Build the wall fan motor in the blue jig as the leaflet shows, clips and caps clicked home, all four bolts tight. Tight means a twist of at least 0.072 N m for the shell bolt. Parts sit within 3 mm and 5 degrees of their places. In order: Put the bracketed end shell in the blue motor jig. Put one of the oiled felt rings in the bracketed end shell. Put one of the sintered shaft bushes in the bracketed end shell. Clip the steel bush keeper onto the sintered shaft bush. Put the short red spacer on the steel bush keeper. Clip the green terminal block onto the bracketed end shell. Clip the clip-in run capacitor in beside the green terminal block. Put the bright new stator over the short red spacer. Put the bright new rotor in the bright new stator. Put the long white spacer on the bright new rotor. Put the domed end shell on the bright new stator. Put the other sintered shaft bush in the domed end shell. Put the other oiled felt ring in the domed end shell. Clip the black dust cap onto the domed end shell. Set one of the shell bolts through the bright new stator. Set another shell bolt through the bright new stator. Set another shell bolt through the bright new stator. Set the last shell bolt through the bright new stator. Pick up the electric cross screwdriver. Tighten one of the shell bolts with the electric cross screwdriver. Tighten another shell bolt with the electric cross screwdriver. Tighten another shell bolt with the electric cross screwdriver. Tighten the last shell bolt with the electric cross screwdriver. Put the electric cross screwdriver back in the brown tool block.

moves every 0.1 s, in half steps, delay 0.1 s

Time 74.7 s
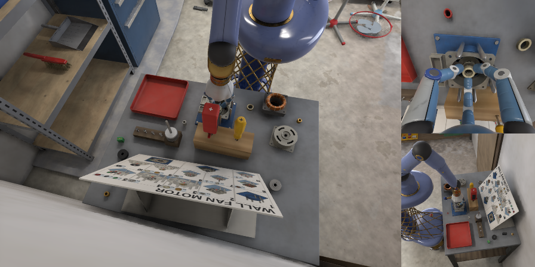C564 R508657355499600500577501436023t500481647i517510647m482510647e519521389

Rt500498500i502501500m498501500
Rt500497500i503502500m497502500
Rt500496500m498501500
Ri502501500
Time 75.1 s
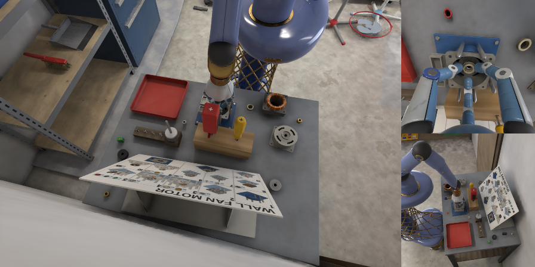C564 R508657355499600500577501436028t500479647i519511647m480511647e519521389

hold
Rm499501500
Ri502501500
hold
R500494500m498501500
R500484500
R500476500m499500500
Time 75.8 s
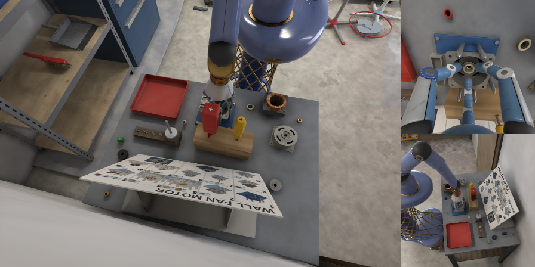C564 R508656355499600500577501436032t500476647i521512646m479512646e520520390

R500478500m501500500
R500484500i500499500
hold
hold
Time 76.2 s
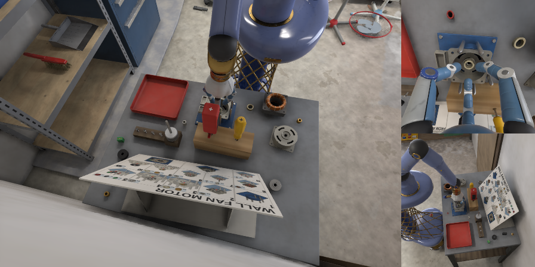C564 R508652355499600500577501436033t500476647i521512646m479512646e520518392

R500500500
hold
hold
R506478499t500501500m500499500
R517458499500498500500t500507498i492496497m507495497
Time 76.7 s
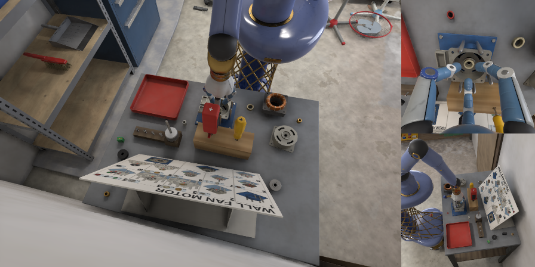C564 R508650355499600500577501436032t500476647i521512646m479512646e521517393

R548456496500490500500t500502500i498500500m501499500
R582466489500482500500t500504498i495498498m505497498
R601484485501474498500t500510496i488493494m513493494
R607500487501468498500t500501500i499499500m501500500
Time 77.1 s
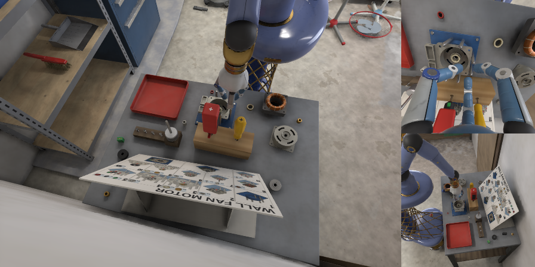C564 R520643353498600499582501443021t500481645i516510645m484509645e528512396

R604510487501464498500t500504499i495497498m504498498
R599514489501462498500t500493503i507504504m492504504
R594516488501462498500
R591518489501462498500m494503503
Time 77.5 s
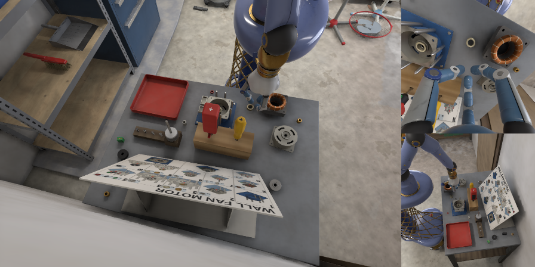C564 R541646351499600500594501467017t500482645i514508644m486508644e536511391

R593518487498460499500
R594518488498460499500
R599520489501462498500
R601526488501464498500
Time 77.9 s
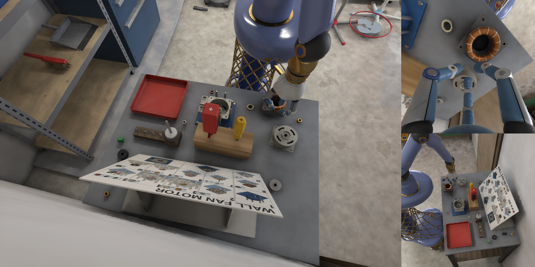C564 R563650348500600500600500498025t500479647i517510646m482510646e547515382

R598534486498470499500
R589540489498476499500
R558540493
R528534497
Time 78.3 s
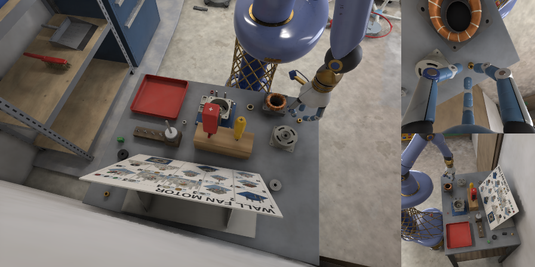C564 R580657345500600500599500515025t500479647i517510646m482510646e556520375

R509518501
R502506501
R500500500500498500500
hold
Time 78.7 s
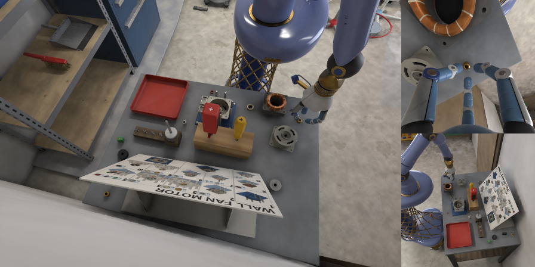C564 R582661345500600500599500515025t500479647i517510646m482510646e560524372

R500500500500500500500
hold
hold
R498510499
R497522498
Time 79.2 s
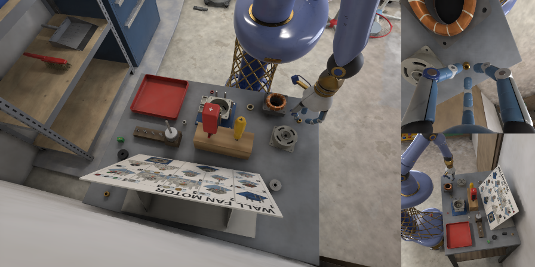C564 R582662345500600500599500516025t500479647i517510646m482510646e560525371

R498526496
R499520497
R500512500
hold
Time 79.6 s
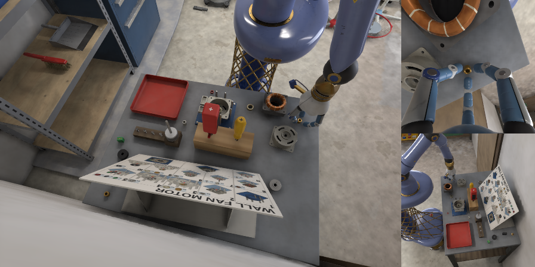C564 R582666345500600500599500516025t500479647i517510646m482510646e562528369

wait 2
Rt500505500i497498500m504498500
hold
Rt500505500i496498500m504498500
Rt500505500i496498500m504498500
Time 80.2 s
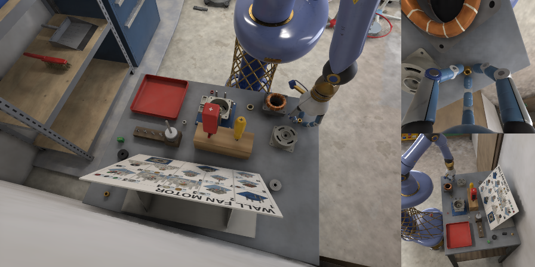C564 R582666345500600500599500516020t500483647i516509646m484509646e562528369

Rt500505500i496498500m504498500
Rt500505500i496498500m504498500
Rt500501499i499499499m502499499
Rt500503497i496497497m504498497
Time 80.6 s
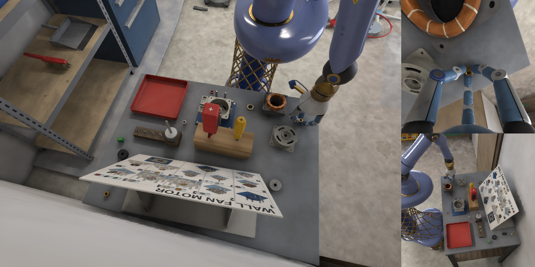C564 R582666345500600500599500516012t500487647i513508647m487507647e562528369

hold
Rt500503499i496498498
hold
hold
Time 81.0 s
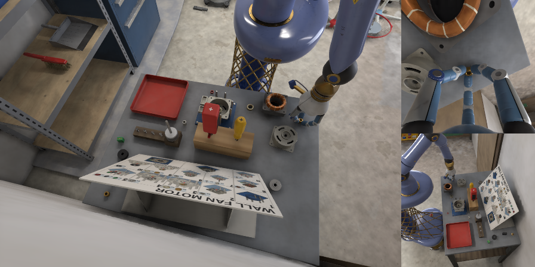C564 R582666345500600500599500516012t500487646i512507646m488507646e562528369

R500490500
R500480500
R499478502
R499482502
